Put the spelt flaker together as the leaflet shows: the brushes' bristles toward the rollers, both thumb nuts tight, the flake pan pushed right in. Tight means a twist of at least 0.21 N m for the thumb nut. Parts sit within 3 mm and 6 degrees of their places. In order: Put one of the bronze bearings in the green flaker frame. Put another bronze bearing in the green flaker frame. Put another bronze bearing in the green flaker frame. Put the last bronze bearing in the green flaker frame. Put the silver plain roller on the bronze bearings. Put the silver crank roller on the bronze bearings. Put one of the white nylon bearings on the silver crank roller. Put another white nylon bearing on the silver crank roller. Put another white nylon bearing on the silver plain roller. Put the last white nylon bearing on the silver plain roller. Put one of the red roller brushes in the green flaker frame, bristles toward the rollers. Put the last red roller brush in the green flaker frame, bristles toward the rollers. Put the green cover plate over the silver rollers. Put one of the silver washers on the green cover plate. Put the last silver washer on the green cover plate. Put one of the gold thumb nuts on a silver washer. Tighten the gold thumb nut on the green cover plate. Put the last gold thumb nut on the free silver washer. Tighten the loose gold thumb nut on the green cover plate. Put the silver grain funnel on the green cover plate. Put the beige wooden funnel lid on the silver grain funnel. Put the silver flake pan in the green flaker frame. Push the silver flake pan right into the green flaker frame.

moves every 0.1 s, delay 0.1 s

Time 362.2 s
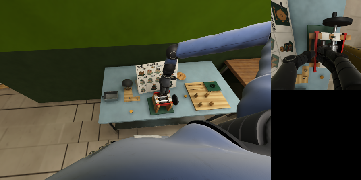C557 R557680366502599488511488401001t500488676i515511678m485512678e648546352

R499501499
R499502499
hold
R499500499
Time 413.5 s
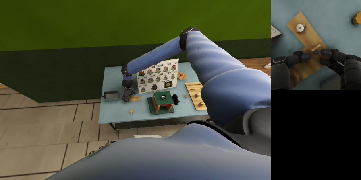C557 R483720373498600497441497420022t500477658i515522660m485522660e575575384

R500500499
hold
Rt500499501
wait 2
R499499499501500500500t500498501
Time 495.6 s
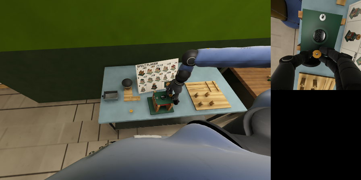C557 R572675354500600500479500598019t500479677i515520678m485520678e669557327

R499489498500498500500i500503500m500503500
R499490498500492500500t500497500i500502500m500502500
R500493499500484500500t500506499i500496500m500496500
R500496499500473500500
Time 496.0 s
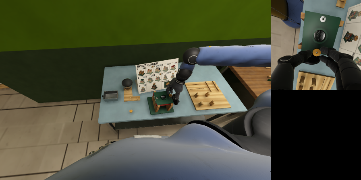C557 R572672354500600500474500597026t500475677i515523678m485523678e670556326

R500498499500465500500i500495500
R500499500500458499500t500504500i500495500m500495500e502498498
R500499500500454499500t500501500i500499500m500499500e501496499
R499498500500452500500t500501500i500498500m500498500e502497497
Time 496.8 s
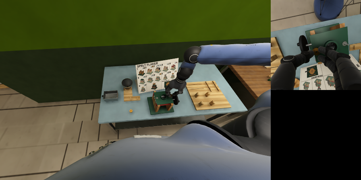C557 R573671354500600500400500508010t500484676i515516678m485517678e670555326

R498499500500452499500t500499500
R498498500500452500500i500501501m500499501e501497498
R498498500500452500500e502495498
R498499500500451500500
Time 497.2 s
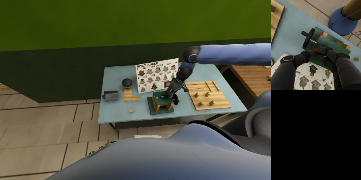C557 R572671355500600500420500440010t500483676i515515678m485516678e670555326

R498499499500452500500
R498498499500452500500
R498499498500452500500e501499498
R498499499500452500500e500498499
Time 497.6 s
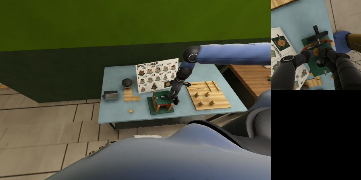C557 R572671355500600500480500402010t500483676i515516678m485515678e670555327

R498499499500451500500e500498499
R497498498500451500500
R497498498501452500500
R498499498501452500500
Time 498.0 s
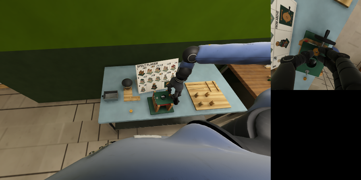C557 R571671355500600499550499413010t500483676i515516678m485515678e669554328

R499499498500452500500e502498497
R499498497500452500500
R498498498500452500500
R499499497500452500500
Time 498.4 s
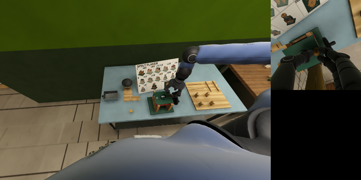C557 R571671355500600500595500468010t500483676i515516678m485515678e669554328

R499499498500452500500e501498497
R499498497500452500500
R499498498500455500500
R500499497500459500500
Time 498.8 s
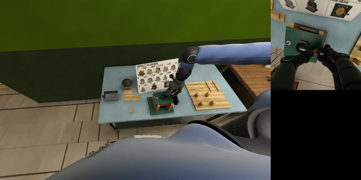C557 R571671354500600500592500539010t500483676i515516678m485515678e669554328

R500499498500467500500
R500500498500477500500
R499500499500487500500
hold
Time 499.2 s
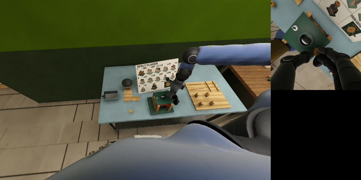C557 R571672354500600500562500579010t500483676i515516678m485515678e669555327

hold
Rt500498501i500502500m500503500
R499500498m500504500
hold
Rt500499500
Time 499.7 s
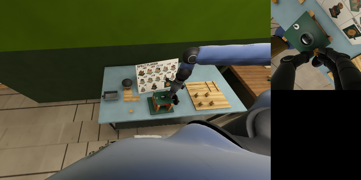C557 R571672354500600500559500581012t500482677i515517678m485516678e669555327

Rm500504501
R499500499
R499500499m500501501
R499500499m500499500
hold
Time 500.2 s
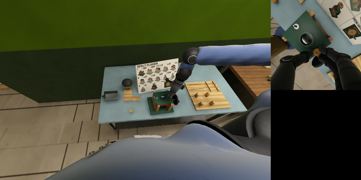C557 R571673354500600500559500581015t500481677i515518678m485520678e669555327

R499500499500506500500
R499500499500514500500
R498500499500522499500
R498500499500529499500
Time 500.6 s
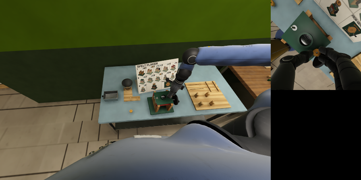C557 R571673354500600500567500575015t500481677i515518678m485519678e669555327

R498501499501532500500
R499501499501533500500m500499500
R499500499500532500500
R499499499500532500500i500501500
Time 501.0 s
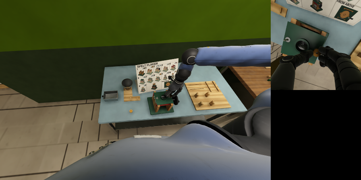C557 R571674354500600500593499537015t500481677i515517678m485519678e669557327

R499500499500533500500m500498499
R499500499500533500500
R499500499500533500500i500501500
R499500499500533500500t500500499m500498499
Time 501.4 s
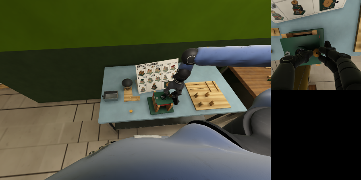C557 R571674354500600500599500489015t500480677i515518678m485519678e669558327

R499500499500532500500
R499500499500532500500m500497499
R499499499500533500500t500501500
R499500499500533500500i500499500m500498500
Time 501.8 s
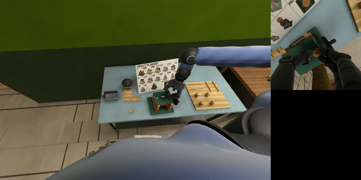C557 R571674355500600500582500443015t500480676i515518678m485518678e669559327

R499500499501532500500t500504498i500497499m500497499
R499500499501533500500
R500500499500533500500t500504499m500496499
R500500499500533500500
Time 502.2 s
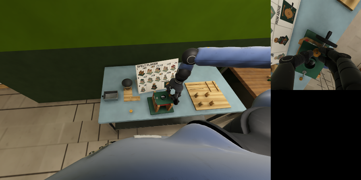C557 R571674355500600500545500411014t500481676i515517677m485518678e669560326

R499500499500533500500
R499500499500532500500
R500500499500532500500
R500500499500533500500
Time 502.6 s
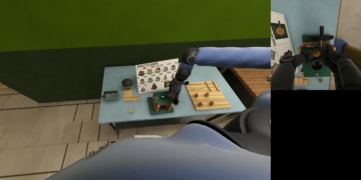C557 R572674355500600500498500400014t500481676i515517677m485518678e670560326

R500500498500534500500
R500500498500533500500
R500500498500532500500
R500500498500533499500
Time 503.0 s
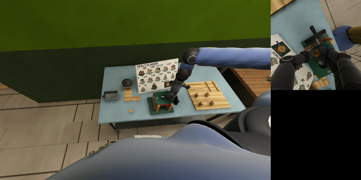C557 R572674355500600500450500413014t500481676i515517677m485518678e670561325

R500500498500533499500
R499500498500532500500
R500500498501532500500
R500500498501533500500
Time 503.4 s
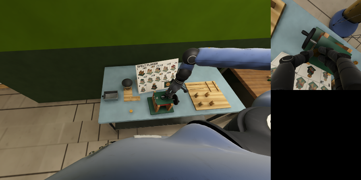C557 R572674355500600500415500447014t500481676i515516677m485518678e671562324

R499501498500533500500
R499500498500533500500t500504499i500498500
R499500498500532500500
R499501498500532500500
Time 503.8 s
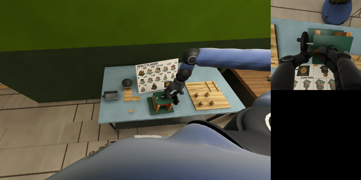C557 R572674355500600500400500494013t500481676i515517677m485518678e671563324

R499500498500533500500
R499500498500533500500
R499500498500533500500t500503499
R499500498500533500500t500502499i500499500m500498499
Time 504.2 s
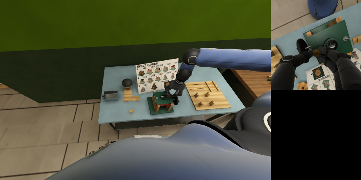C557 R572674354500600500409500542013t500482676i515517677m485518678e671564323

R499500498500533500500t500501499
R499500497500533500500
R499500498500532500500t500503499i500498500m500496499
R498500498500532500500t500504499
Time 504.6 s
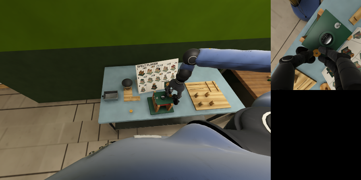C557 R572674354500600500440500580014t500481676i515517678m485518678e671565323

R498500498500533499500
R499500498500529499500
R499501498500523500500i500498499
R499501498500515500500m500496499
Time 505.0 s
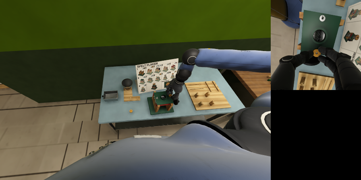C557 R572674354500600500483500599013t500482676i515516678m485518678e671566324

hold
hold
R499500498
R499498498
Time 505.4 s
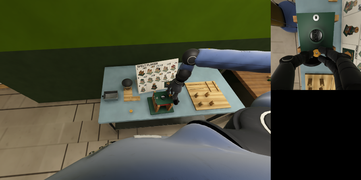C557 R572674354500600500497500600013t500482676i515516677m485518678e671566323

R499496498500498500500e503492498
R500495498500492500500e503487499
R500496498500484500500t500501500i500498500e501486500
R499497498500476500500i500499500m500499500e501488500
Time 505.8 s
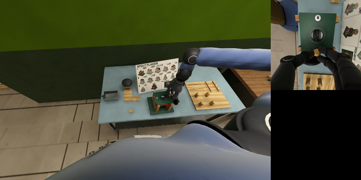C557 R572673354500600500488500599009t500484675i515516677m485516677e671563324

R499498498500471500500t500496502i500501501m500503501e502492498
R499498499500501500500e503500496
Rt500497501m500503501
R499499499i500501500m500501500
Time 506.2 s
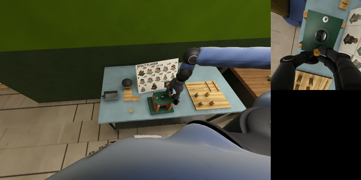C557 R572672354500600500474500597014t500481677i515517678m485518678e671559325

hold
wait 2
R499499498
hold
R498500498500506500500
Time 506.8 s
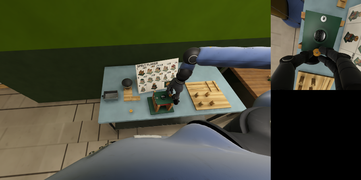C557 R572672353500600500475500597015t500481677i515518678m485518678e671560325

R498500499500514500500
R498500499500522500500
R499500499500528500500
R499500498501526500500m500499500
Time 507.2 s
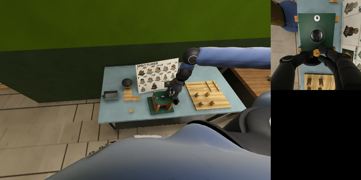C557 R572673354500600500500500600015t500481677i515518678m485519678e670560325

R499500498501515500500
hold
hold
hold
